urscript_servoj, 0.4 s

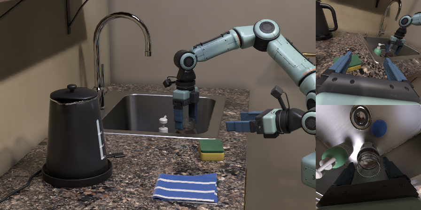R joints 103 33 82 91 -48 72 -128, 231 -538 152, -1 3 -100, -93 -36 0, 82. L joints -45 27 -12 130 142 49 3, 308 -196 259, 40 -90 -17, -91 -41 0, 94. Torso joints 285. Camera 1319 860 716, -55 -79 -27, -82 57 0
servoj([1.7948, 0.5808, 1.4387, 1.5911, -0.8426, 1.2585, -2.2337]) # right
rq_move(34) # right
servoj([-0.7848, 0.4795, -0.2122, 2.2741, 2.4730, 0.8620, 0.0603]) # left
rq_move(0) # left
set_torso([0.285])

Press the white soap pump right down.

servoj([1.8170, 0.5052, 1.5104, 1.4778, -0.7560, 1.3909, -2.2912]) # right
